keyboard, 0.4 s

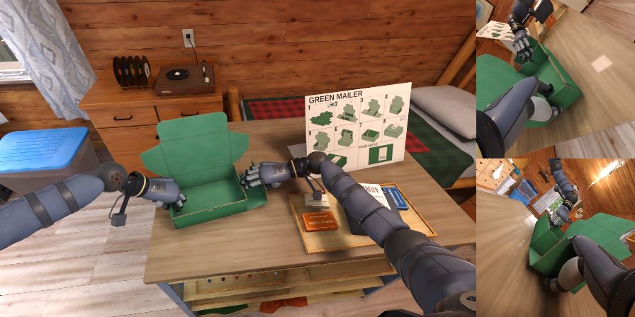R 54 598 435, -55 83 10, -82 -52 -23, 60, tips 14 9 124, 21 84 126, 4 85 125, -12 85 121, -28 87 109. L -207 593 360, -4 99 15, -98 -1 -21, 3, tips 15 -40 125, 23 -59 124, 6 -57 123, -10 -44 55, -22 -42 51. Base. Head -12 46. Camera 632, 0 72 70, 100 0 0

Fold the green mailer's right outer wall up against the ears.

R> a2 r7 s1 j1 z31 thumb 1 -21 0 index 0 17 0 middle 0 18 -1 ring 0 16 0 little 0 14 -5 L> x3
